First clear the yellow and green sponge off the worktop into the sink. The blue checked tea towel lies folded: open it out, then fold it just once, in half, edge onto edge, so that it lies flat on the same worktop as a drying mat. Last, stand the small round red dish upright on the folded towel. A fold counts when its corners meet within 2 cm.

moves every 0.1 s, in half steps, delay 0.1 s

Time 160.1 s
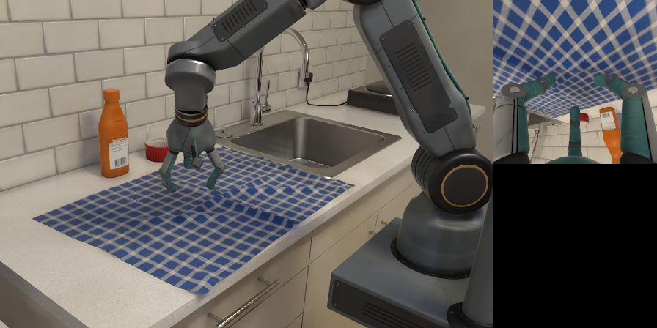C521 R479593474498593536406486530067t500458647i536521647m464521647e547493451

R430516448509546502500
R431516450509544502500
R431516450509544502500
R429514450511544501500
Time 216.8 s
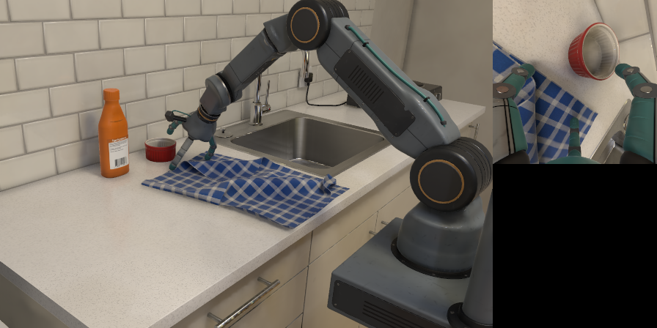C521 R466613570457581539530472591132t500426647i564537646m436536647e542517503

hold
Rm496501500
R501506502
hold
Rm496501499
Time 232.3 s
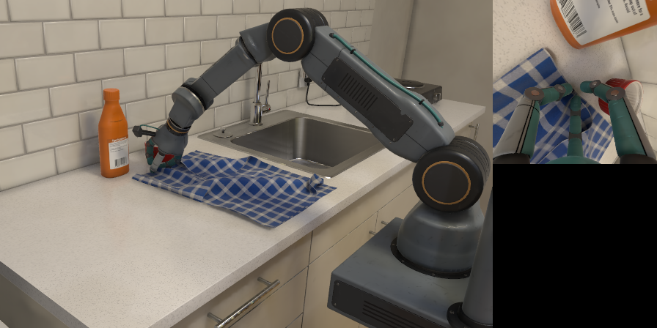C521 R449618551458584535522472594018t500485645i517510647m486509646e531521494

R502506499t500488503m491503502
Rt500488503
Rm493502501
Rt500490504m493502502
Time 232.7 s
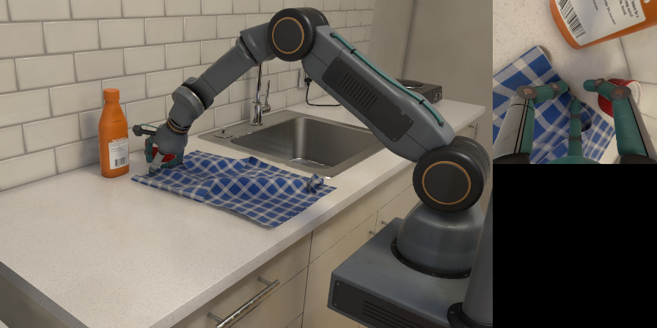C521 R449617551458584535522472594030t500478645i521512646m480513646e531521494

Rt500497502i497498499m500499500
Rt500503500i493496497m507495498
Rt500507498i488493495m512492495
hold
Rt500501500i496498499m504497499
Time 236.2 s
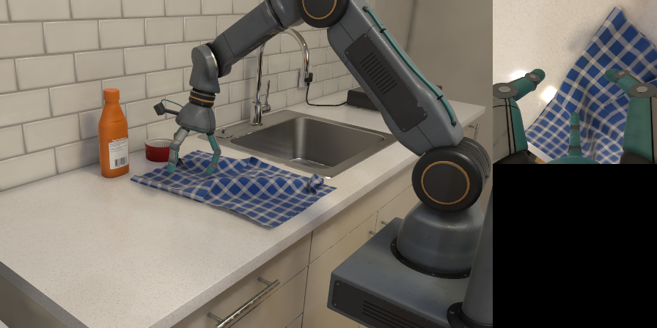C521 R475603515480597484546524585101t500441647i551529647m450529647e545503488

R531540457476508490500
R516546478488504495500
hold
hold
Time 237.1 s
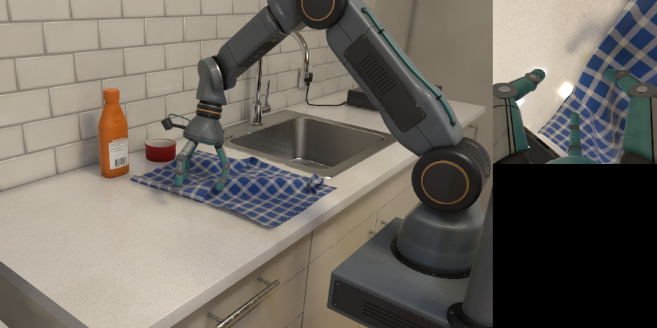C521 R479610509483595474551531580101t500441647i551529647m450529647e544505490

R494542500
R499524498
hold
Rm500501500
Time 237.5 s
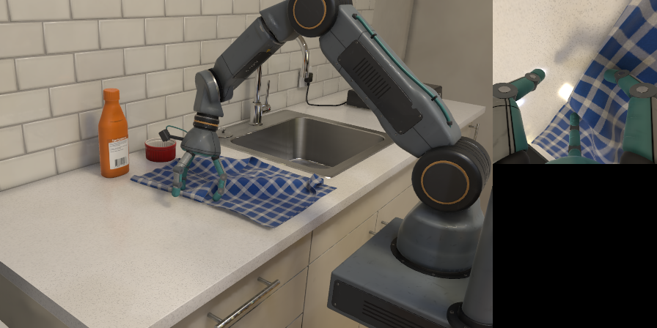C521 R478616510483595474551531580100t500441647i550528647m449528647e540509491

R499508498
hold
Ri500502500
R501508498t500497500i503504500m497503500
R503508495i504504500m497504500
R504506493t500495500i507506500m494505500
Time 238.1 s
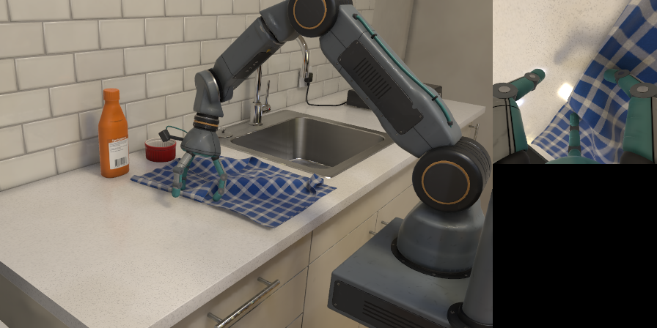C521 R477616510483595474551530581101t500441647i550528646m449529646e540509491

R506506492t500497500i508506500m494506500
R506506492t500495500i510507500m491507500
R506508492i509507499m492507500
R506508492t500495500i510508499m490508500
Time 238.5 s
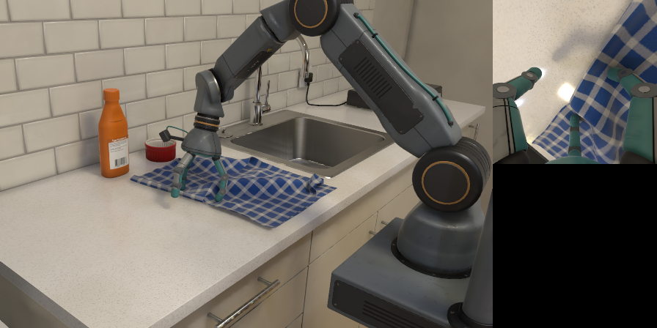C521 R478616509483595474551531581112t500436647i556531647m445531646e541508491

R506508492
R506508492t500495500i508507499m491508499
R506508492i505506499
R506508492t500495500i506506499m493507498
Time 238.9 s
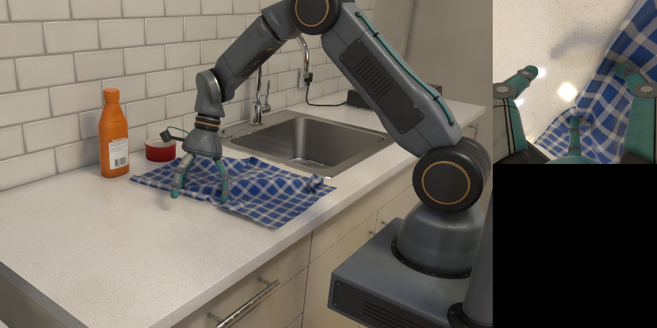C521 R479616507484595474551530581131t500429647i566537646m436537647e541508490

R506506492i504505499
R506506492t500495500i506505499m491506498
R506506492t500497500
R506506492t500496500i506504498m490506497
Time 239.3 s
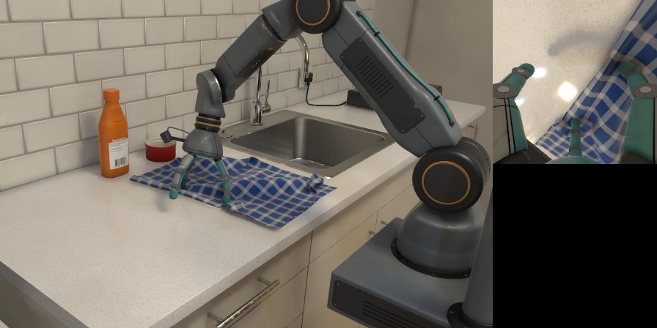C521 R479616506484595475551530581139t500424647i568541646m434540647e541507489

R508506491t500497500
Ri504502499m492503497
Ri503500499
Ri502499500m495500498
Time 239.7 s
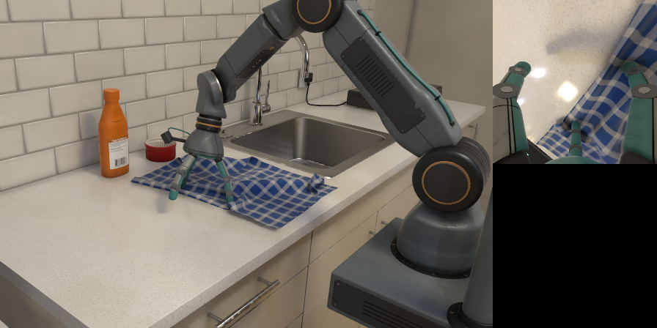C521 R480616505484595474551530581142t500420647i572544645m429544646e542506489

Ri501498500
Ri500498500m496499498
R503506497m496499499
Ri499498501m497498499
R503492497i499498501
R503474497t500501500i498497501m499498500
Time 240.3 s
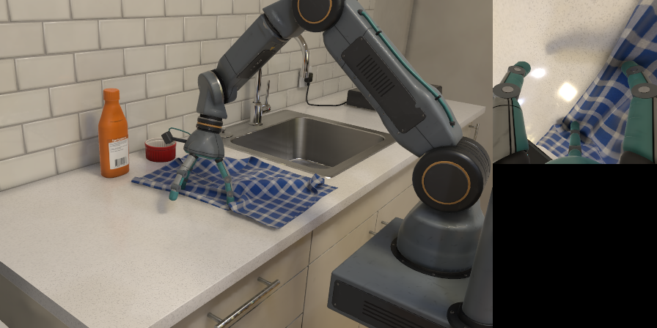C521 R480616505484595474551530581142t500420647i571542646m427541646e542506488

R515456493t500512500i489493501m512493501
R533446486498502501500i489494500
R559450474500506500500t500509500i490495500m512495501
R583458463500508500500t500505500i492496500m509495500
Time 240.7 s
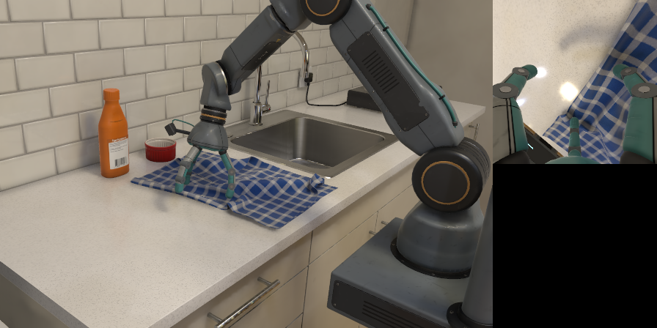C521 R483609503483595474551531580124t500431647i561535647m438535647e545503487

R599468454500510500500t500505500i496498500m504498500
R606474449499510498500t500505500i497498500m504498500
R588498459499508498500t500497500i496498500m505498500
R557528475t500507501i482490500m519490500
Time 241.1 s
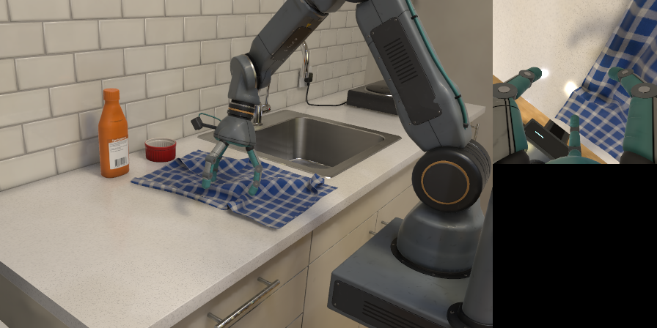C521 R501604495481595475556531577111t500436647i555532647m445532647e560490479

R528542488t500500499i498499500m502499500
R510532497t500513500i487493500m512493500
Rt500498499i508505499m491505499
hold
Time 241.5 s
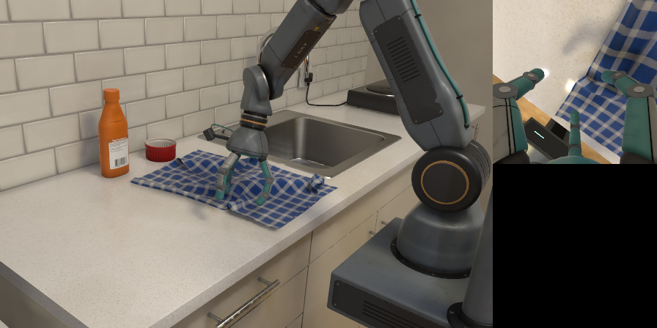C521 R504610493482595475557531576091t500443647i544526647m455526647e559491480

hold
Rt500498500m496502500
Ri502501500
hold
hold
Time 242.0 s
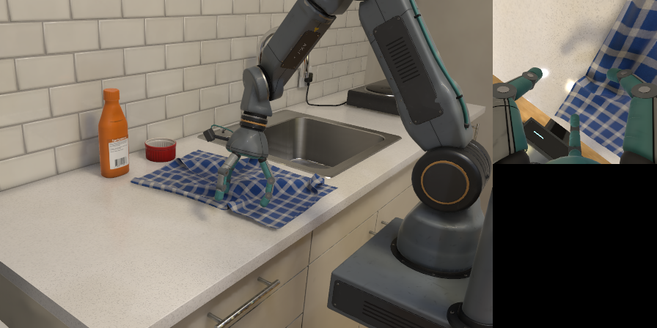C521 R504610493482595475557531576109t500437647i554531647m446531647e559491480

R500500500
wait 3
R502516499
R502534499501502502500
R502542499
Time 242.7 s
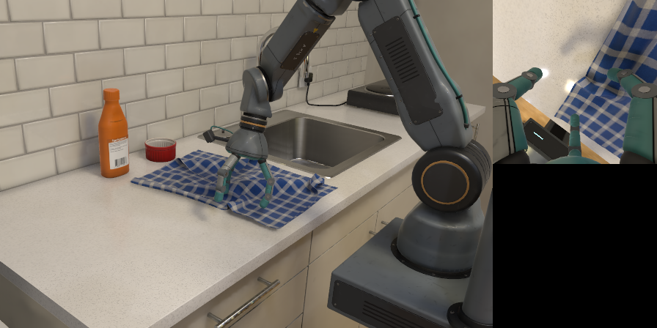C521 R504611493482595475557531576109t500437647i554531647m446531647e558491480

R502536499
hold
R502508499
hold
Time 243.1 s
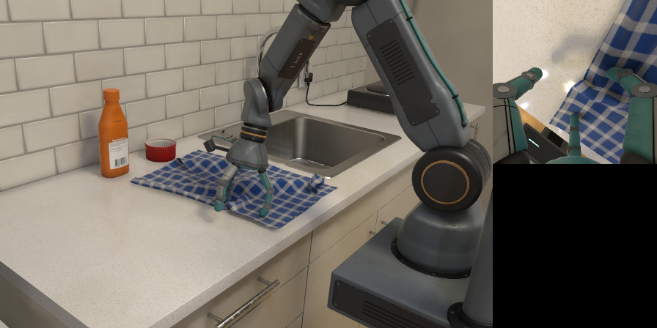C521 R504616493481595476557531576108t500437647i554530646m446530646e555494482

hold
R499506496t500498500i502503500m498503500
R500506494t500495500i505505500m495505500
R500506492m494505500
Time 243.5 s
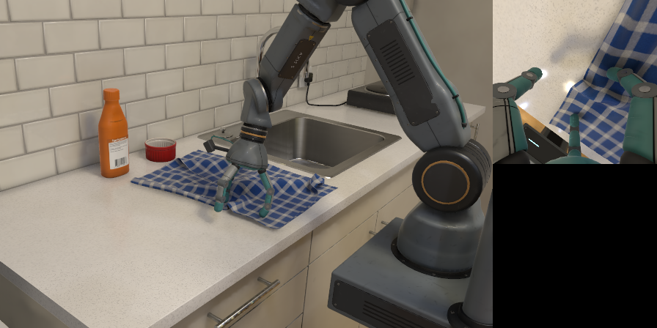C521 R504616493481595476557530576109t500436647i555531646m446531646e555494482

R502506491i506505500m493505500
R502506491t500497500i507506500m490506500
R503506489m489506500
R503506489496502501500t500496500i508506500m487508499
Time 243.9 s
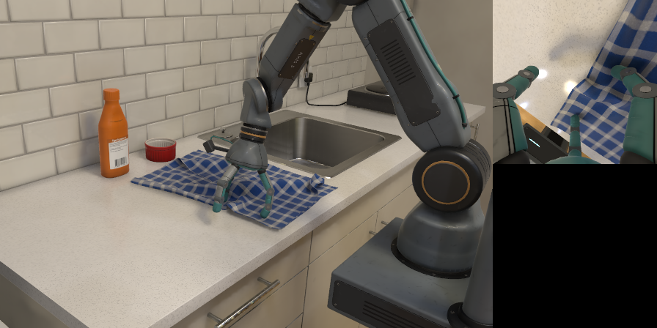C521 R504616492482595476557530576122t500431647i562535647m442534647e555493481

R503506489t500496500i506506499m488508498
R502506491t500495500i506506499m488508497
R502506491t500494500i507506499m488507497
R503506491i506506498m487506496
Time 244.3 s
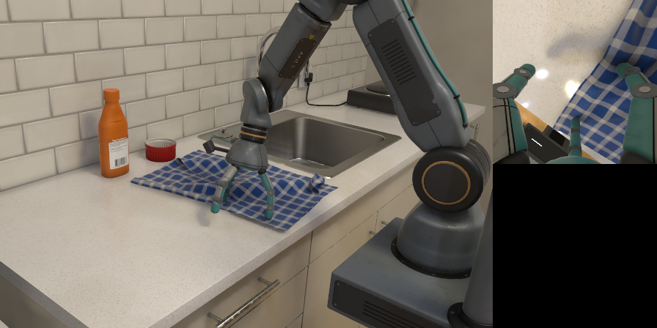C521 R504616490482595476558530576138t500425647i567539647m433540647e555493480

R502506491
Ri505503498
R503506495i504502498m492502497
Rm492500497
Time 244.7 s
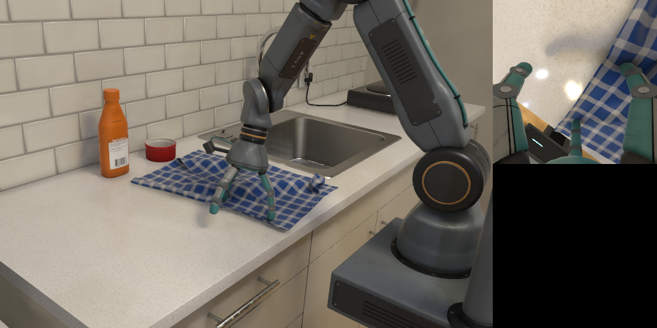C521 R504616490482595476558530576142t500422647i568542646m432542647e556493480

Ri503500499
Rm492499497
Ri503499499
R501506498498502501500i502499499m494499498
Ri501498500m497499499
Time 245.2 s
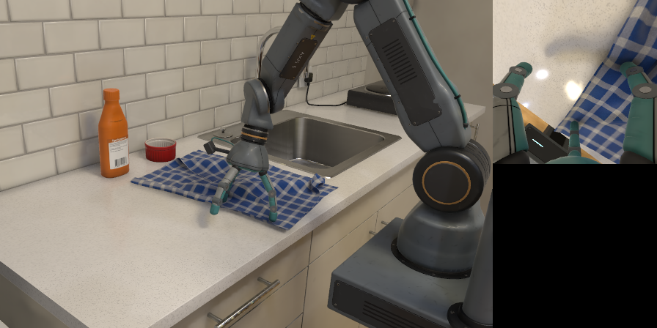C521 R504616489481595476558530576142t500422647i570541645m426540644e556493480

Ri500498500m500499500
Ri499498501m502499501
Ri498498501m503499501
Ri497498501m504499501
Rm505498502
Ri496498502m506499502
Ri495498502m506499502
Rm507499502
Ri494498502m507499502
R499502498i494498502m507499502
R493502492498502501500i493498502m507499502
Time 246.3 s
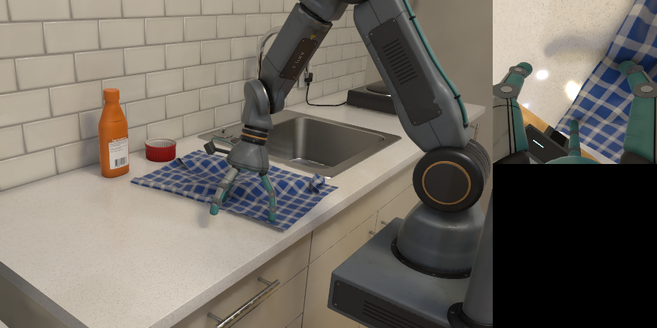C521 R504616489481595477559530575142t500422647i570539646m430539645e556493480

R485502484496504501500m507499502
R479502477i494499502m506499502
R478504475498506501500i495499502
R478504475498506501500m504498502
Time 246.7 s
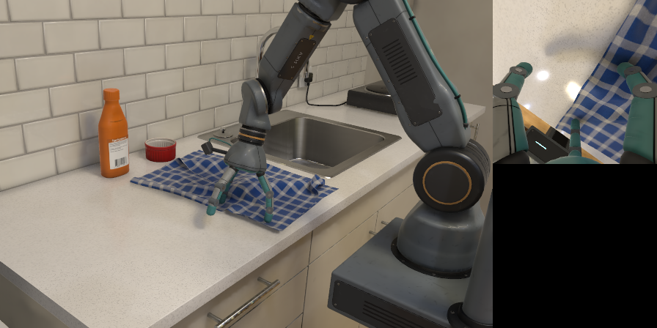C521 R503616488481595476560530574138t500422647i567539646m434539646e555493478

R480504477499506502500m503498502
R484504482
R493500490m502497502
R496486495
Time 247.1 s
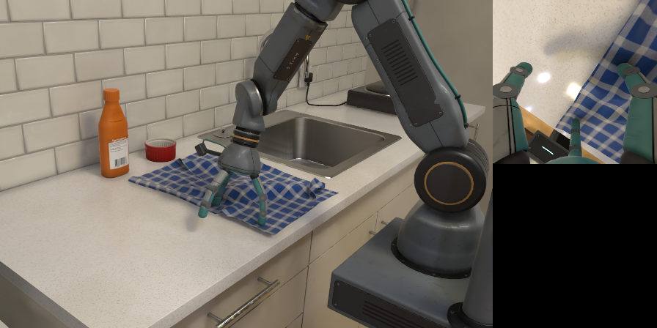C521 R499616484480595478562530572138t500422647i566539647m434540647e553493476

R499466498i497498501
R499434498i500499500m501499500
R500416500i503501499m498501499
R502432499i504501499
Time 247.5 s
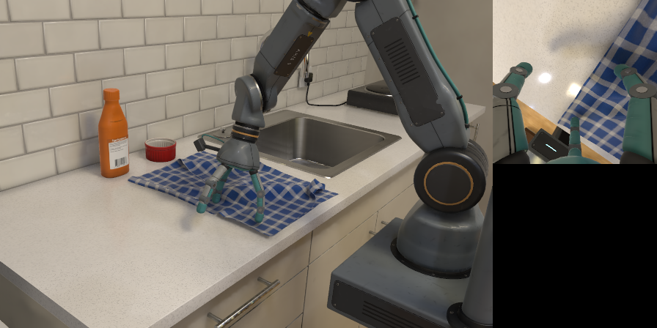C521 R499611483479595477562531572134t500422647i563537648m436537648e556491475

Ri503501499m497501499
Rm498501499
R501498502
hold
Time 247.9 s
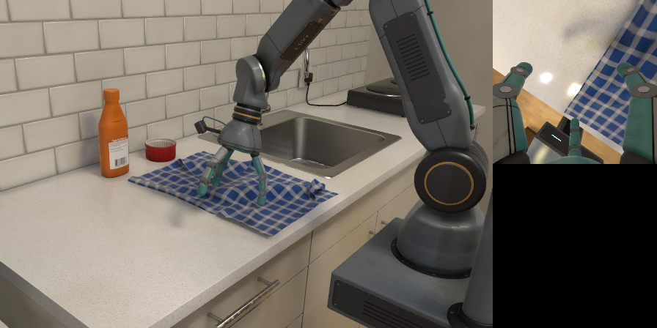C521 R499603483479595477562531572138t500422647i567538647m433538647e561487472

Rt500502500i499500500
R501498516502502491500t500513500i490494500m510494500
R503496539504506478500
R506494561505508467500t500509499i491495499m509495499
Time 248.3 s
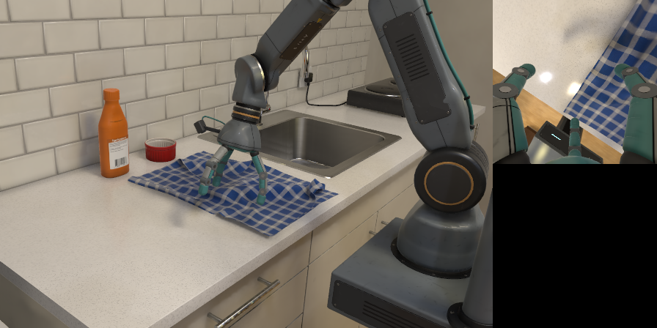C521 R499603485481596477563529572125t500430647i561535647m438535647e561488472

R507494573507510460500t500505499i491495499m509495499
R508494575509510460500t500504500i496498500m504498500
R508494575509510460500t500505500i496498500m505497500
R508494575509508460500t500498500i497498500
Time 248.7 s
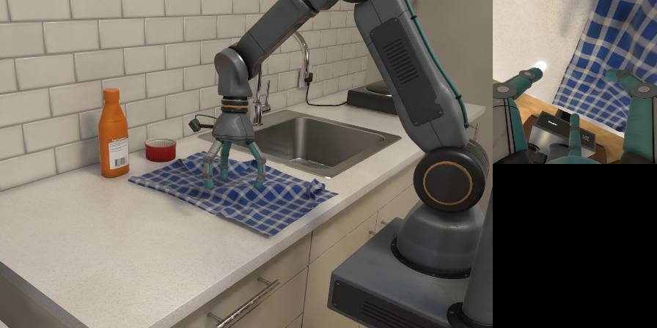C521 R501602497502598481572512569106t500438647i552530646m447530647e555492477

R508494575508508458500t500504501i486492500m514492500
R507496573508510458500t500503500i499499500m501500500
R506500569509510460500t500508500i493496500m507496500
R506518555507508469500t500501499i506503500m495503500
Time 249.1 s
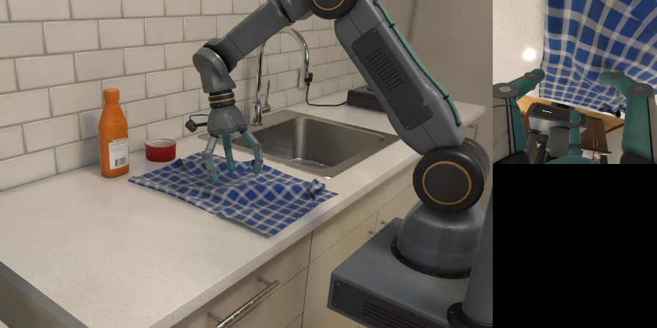C521 R502601509524596484576491565093t500442647i545526647m454526647e547500483

R505542536504504480500
R503548518t500498500m495503500
hold
R502512501
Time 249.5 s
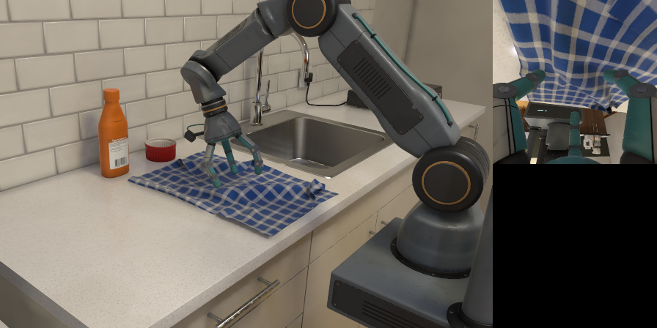C521 R503607516535592485576481562098t500442646i549528647m451528647e539509489

hold
hold
hold
R500512494t500499500i501501500m499501500
R498526488499498502500
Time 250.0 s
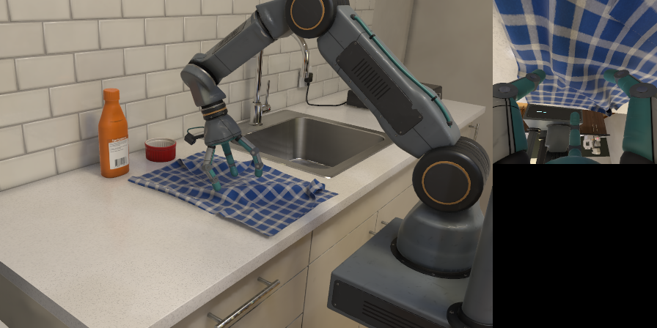C521 R503608516535593486576481562099t500442647i550528647m450529647e539509489

R497536484
R498536486
R499532490
R503526495
